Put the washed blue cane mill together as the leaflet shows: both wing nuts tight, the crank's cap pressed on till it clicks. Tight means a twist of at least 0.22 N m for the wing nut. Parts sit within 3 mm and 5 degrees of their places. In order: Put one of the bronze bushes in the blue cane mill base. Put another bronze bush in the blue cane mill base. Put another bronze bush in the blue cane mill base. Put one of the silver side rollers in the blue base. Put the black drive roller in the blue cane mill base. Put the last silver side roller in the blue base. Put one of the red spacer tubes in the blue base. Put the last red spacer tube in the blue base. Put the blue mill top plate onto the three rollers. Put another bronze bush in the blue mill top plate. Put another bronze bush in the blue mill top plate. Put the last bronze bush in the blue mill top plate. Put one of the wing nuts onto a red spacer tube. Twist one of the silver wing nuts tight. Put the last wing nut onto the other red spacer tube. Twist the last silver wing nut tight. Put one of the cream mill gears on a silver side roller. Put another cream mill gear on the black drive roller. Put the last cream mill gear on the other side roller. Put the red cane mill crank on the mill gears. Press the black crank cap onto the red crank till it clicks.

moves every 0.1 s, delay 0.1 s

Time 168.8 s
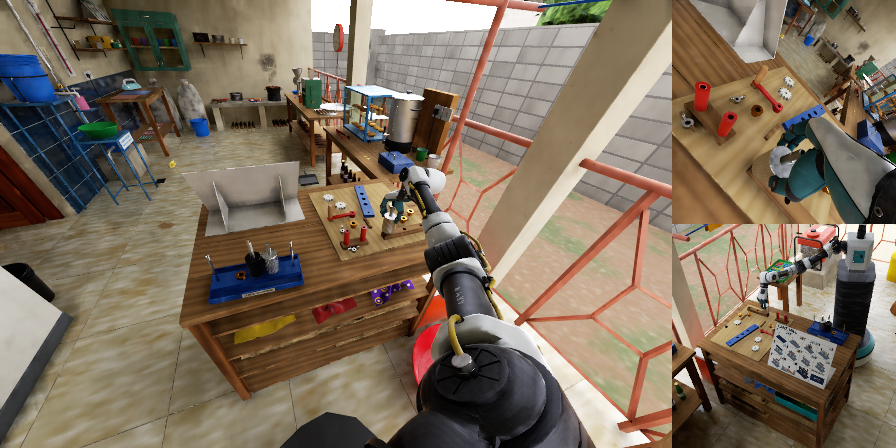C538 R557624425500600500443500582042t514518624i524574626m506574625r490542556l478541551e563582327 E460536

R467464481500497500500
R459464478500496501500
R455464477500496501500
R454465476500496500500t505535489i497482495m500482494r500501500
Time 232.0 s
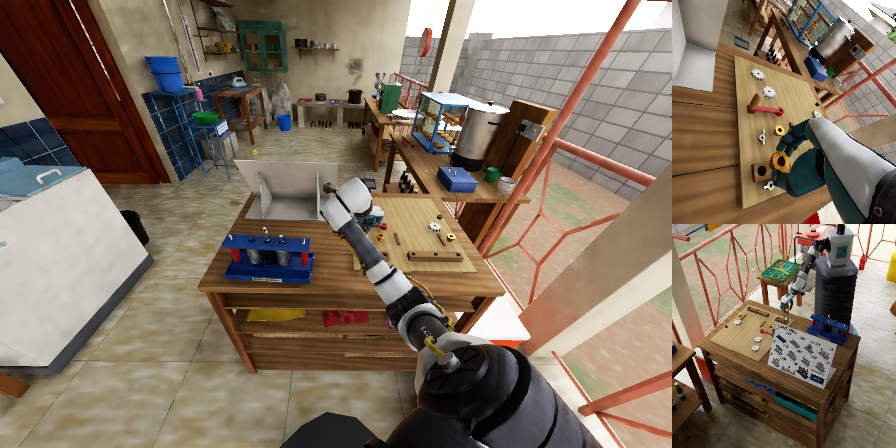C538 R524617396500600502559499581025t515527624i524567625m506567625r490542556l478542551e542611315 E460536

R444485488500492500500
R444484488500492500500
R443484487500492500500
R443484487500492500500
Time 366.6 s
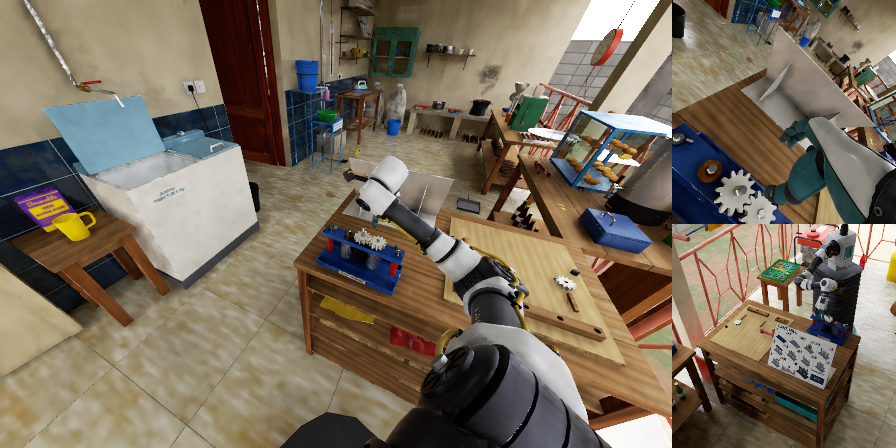C538 R537604399500600500529500596069t515505625i524588626m506588625r490540566l479539559e578587317 E460536

B501496489
B502491477
B503486464
B503481453
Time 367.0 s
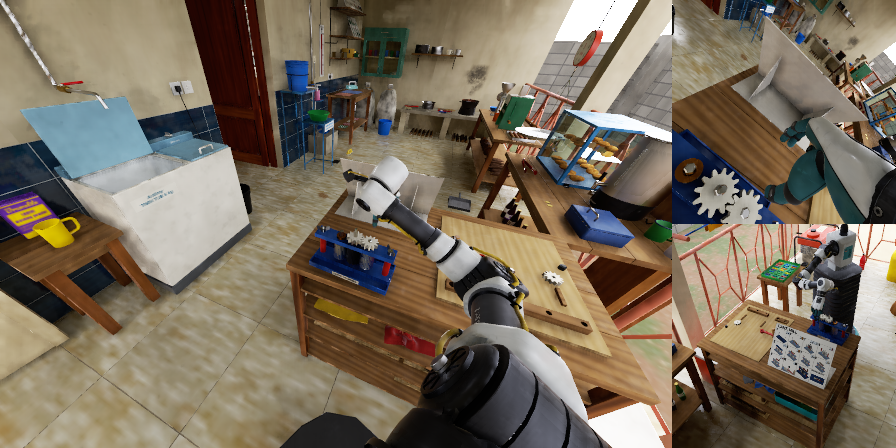C538 R537604399500600500529500596069t515505625i524588626m506588625r490540566l479539559e577587318 E460536

B504477443
B504474435
B504472429
B504471425
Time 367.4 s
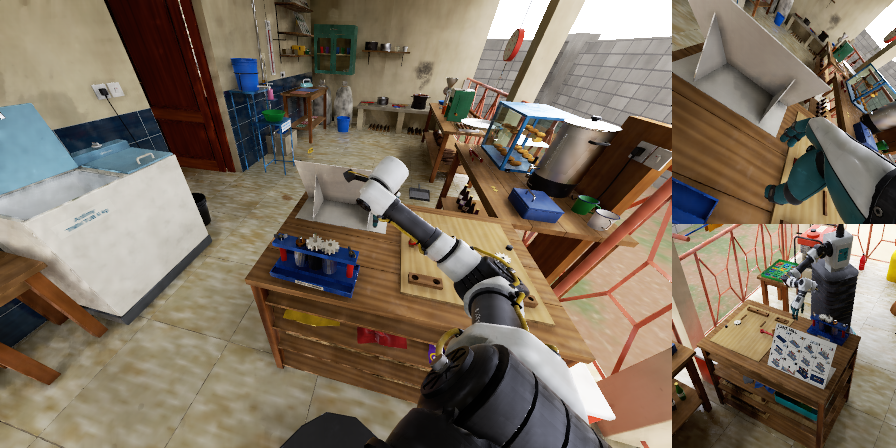C538 R537604399500600500529500596069t515505625i524588626m506588625r490540566l479539559e575587317 E460536

B504470423
B504470423
B504471425
B504472429
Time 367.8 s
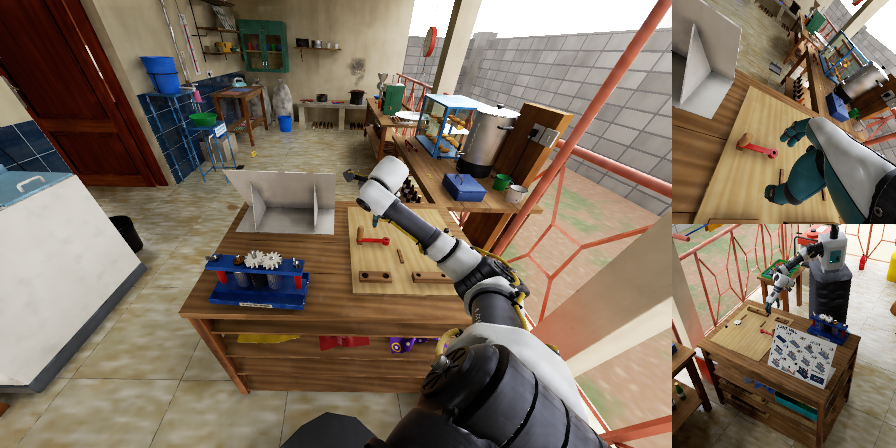C538 R537604398500600500529500596069t515505625i524588626m506588625r490540566l479539559e574587317 E460536

B504474436
B504478445
B503483455
B502487465
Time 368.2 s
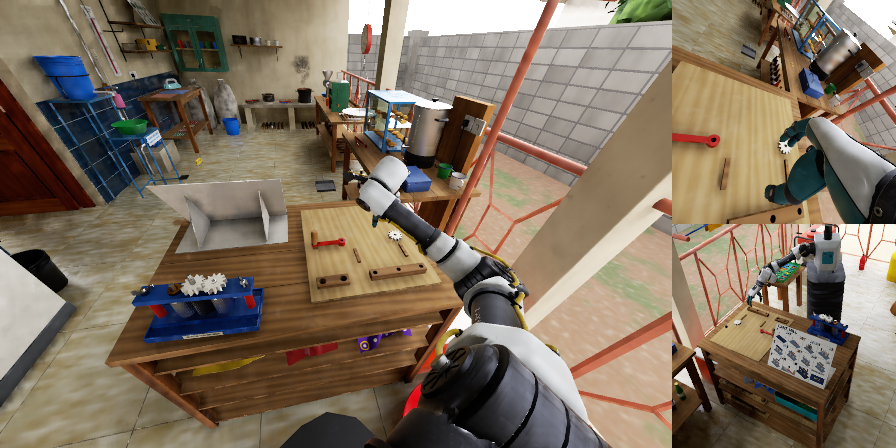C538 R537604398500600500529500596069t515505625i524588626m506588625r490540566l479539559e575587317 E460536

B502492478
B501496490
hold
hold
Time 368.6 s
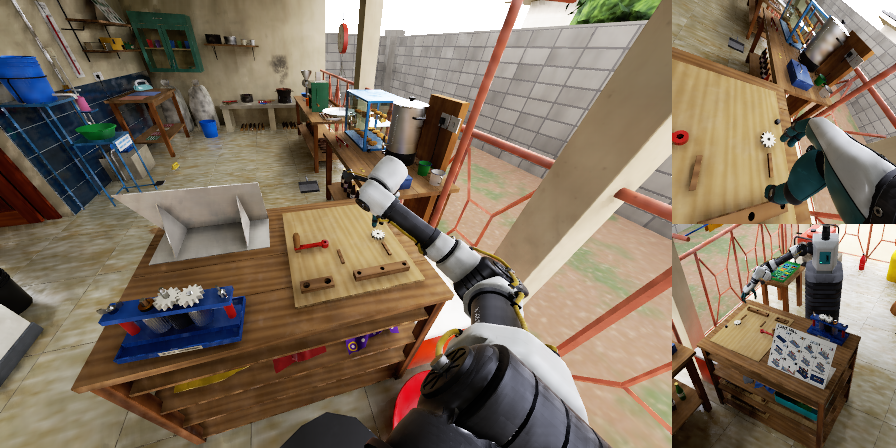C538 R536604398500600500529500596069t515505625i524588626m506588625r490540566l479539559e577587316 E460536

hold
hold
hold
R503509508500499500500
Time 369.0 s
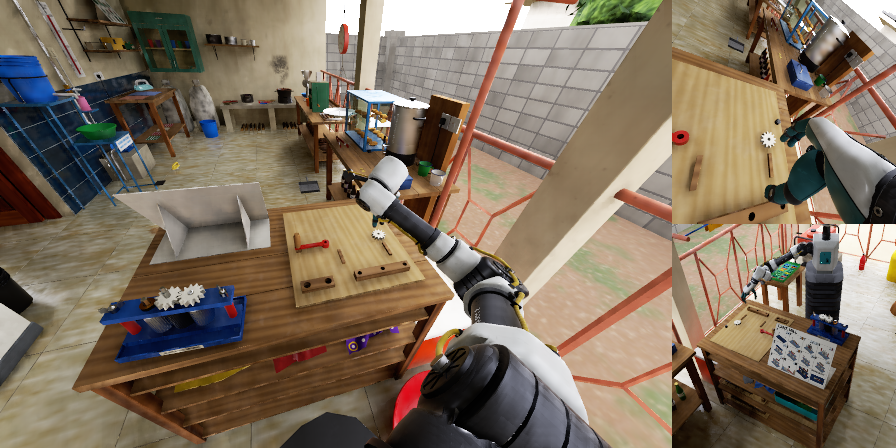C538 R537604399500600500529500596069t515505625i524588626m506588625r490540566l479539559e578587317 E460536

R507521517
R511534527500498500500
R513540533500497500500
R515543535501494500500
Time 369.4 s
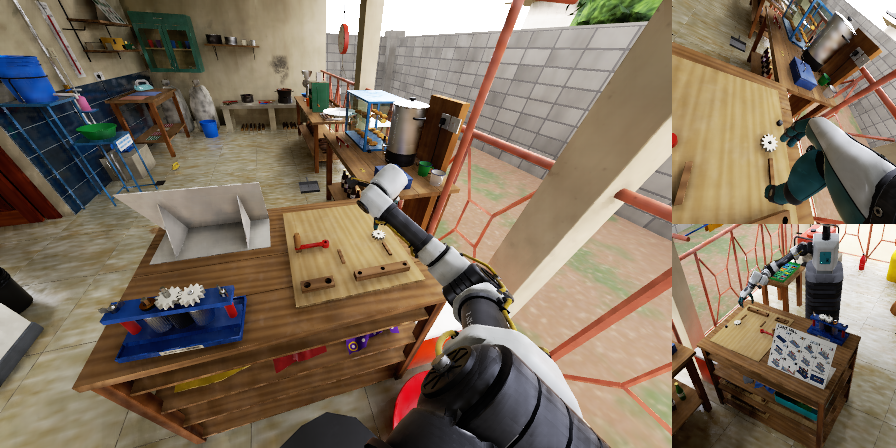C538 R540614406500600499527501596069t515505625i524588626m506588625r490540566l479539559e573593317 E460536

R515544536501493500500
R516543536501493500500
R515541534501493500500
R512534527502495499500
